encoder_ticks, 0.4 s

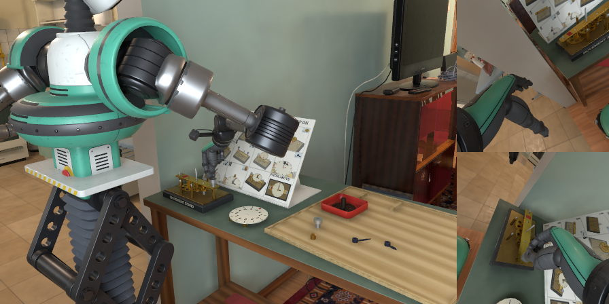R joints 53 34 -79 101 61 -48 -7, 405 26 930, 1 -1 -100, 34 94 0, 0, tips 24 51 118, 23 58 125, 7 59 125, -10 43 56, -22 41 51. L joints -57 20 37 139 45 -54 -8, 229 383 941, 0 0 -100, -100 0 0, 96, tips 15 12 123, 21 -106 124, 4 -106 125, -13 -107 122, -28 -104 102. Torso joints 395. Base. Camera -470 -890 1390, 69 66 -29, 68 -73 -5
2655,2440,1149,3200,2744,1498,1972,0,24,51,118,23,58,125,7,59,125,-10,43,56,-22,41,51,1401,2280,2469,3626,2565,1438,1959,96,15,12,123,21,-106,124,4,-106,125,-13,-107,122,-28,-104,102,395,0,0,2048

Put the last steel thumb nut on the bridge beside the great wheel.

2664,2445,1155,3213,2751,1482,1977,19,15,25,124,25,70,125,6,70,124,-10,42,61,-21,39,58,1402,2281,2469,3624,2565,1438,1959,96,15,12,123,21,-106,124,4,-106,125,-13,-107,122,-28,-104,102,395,0,0,2048
